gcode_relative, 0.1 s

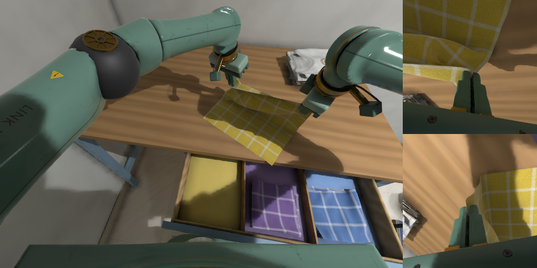R 485 -300 921, 28 -17 -94, -72 62 -32, 2. L 643 -111 887, 19 -29 -94, 65 75 -10, 2. Base. Head 0 57. Camera 172 0 1274, 54 0 -84, 0 -100 0

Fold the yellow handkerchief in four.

T1 G91 G1 X0.3 Y-0.1 Z-0.9 A0.0 B0.0 C0.0 S0.0
T2 G91 G1 X1.1 Y-2.0 Z-4.1 A-0.7 B-0.8 C0.0 S0.0
